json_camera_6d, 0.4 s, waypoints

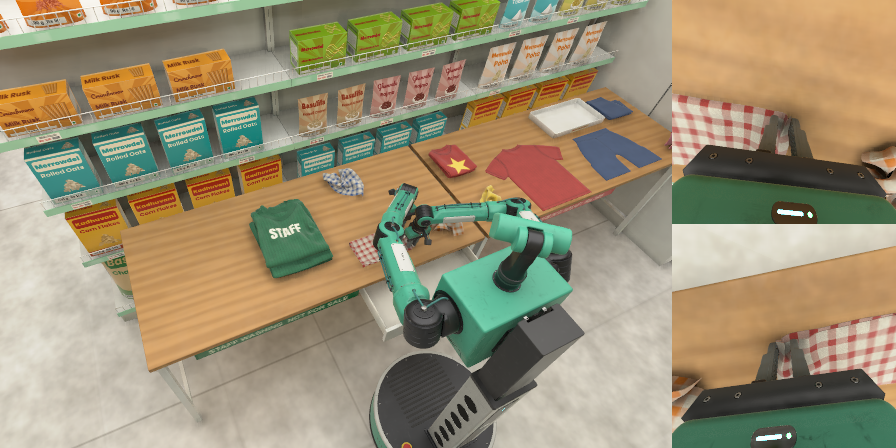R 341 91 1939, -12 61 79, -90 27 -34, 18. L 298 7 2006, -6 68 73, 90 -28 33, 18. Base. Camera 2359, 4 -63 -77
{"right": {"position": [0.341, 0.091, 1.939], "rotation": [0.421, 0.748, -0.513, -0.899, 0.271, -0.343], "gripper": 0.018}, "left": {"position": [0.298, 0.007, 2.006], "rotation": [-0.427, -0.676, 0.600, 0.903, -0.277, 0.329], "gripper": 0.018}, "base": [0.000, 0.000, 0.000]}

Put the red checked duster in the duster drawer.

{"right": {"position": [0.336, 0.095, 1.938], "rotation": [0.421, 0.750, -0.511, -0.899, 0.271, -0.343], "gripper": 0.008}, "left": {"position": [0.293, 0.011, 2.005], "rotation": [-0.428, -0.671, 0.606, 0.902, -0.272, 0.335], "gripper": 0.008}, "base": [0.000, 0.000, 0.000]}
